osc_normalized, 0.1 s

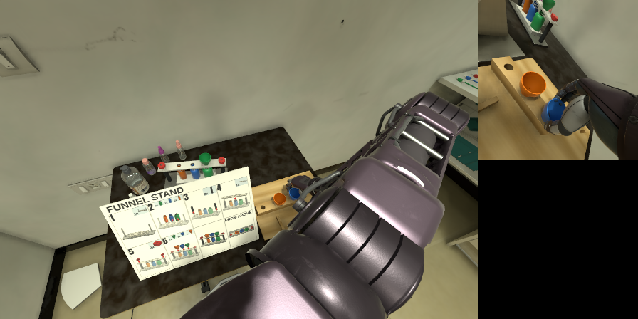R 213 -443 76, 0 0 -100, 99 -16 0, 39, tips 13 14 105, 20 64 105, 5 66 105, -8 34 50, -18 33 45. Base. Head -42 52. Camera 104 -54 741, 45 -41 -79, -68 -74 0

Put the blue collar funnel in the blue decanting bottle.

[-0.004, -0.005, 0.050, 0.000, 0.000, 0.000, 0.40, 0.000, 0.000, 0.000, 0.000, 0.000, 0.000, 0.000, 0.000, 0.000, 0.000, 0.000, 0.000, 0.000, 0.000, 0.000, 0.000, 0.000, 0.000, 0.000, 0.000]
